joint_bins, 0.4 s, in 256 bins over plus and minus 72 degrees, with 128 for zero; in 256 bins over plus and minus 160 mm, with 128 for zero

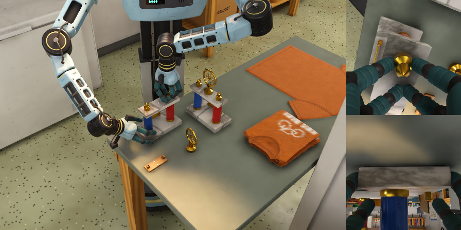R joints 51 39 -99 67 -47 62 -32, 351 -125 31, -41 67 -62, -85 -53 0, 92, tips 19 -53 131, 19 55 131, -19 44 132, -19 -44 132. L joints 81 11 -110 109 -106 73 153, 309 -26 153, 0 0 -100, 64 77 0, 15, tips 18 15 130, 19 -16 131, -19 -5 130, -19 5 130. Torso joints 854. Base. Camera 1320 -154 985, -73 11 -67, 15 99 0

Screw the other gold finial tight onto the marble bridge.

128 128 128 128 128 128 128 172 128 142 127 128 106 125 128 107 126 128 150 126 129 126 127 128 129 127 109 0 128 128 128 128 128 128 128 128 128 128 128 128 128 128 128 128
